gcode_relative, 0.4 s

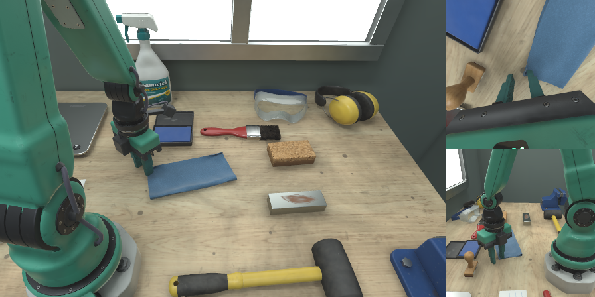R 213 138 15, -1 -1 -100, 3 -100 1, 28. Camera 13 -289 514, 53 47 -70, 68 -74 3

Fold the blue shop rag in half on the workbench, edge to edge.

G91 G1 X5.6 Y0.4 Z54.8
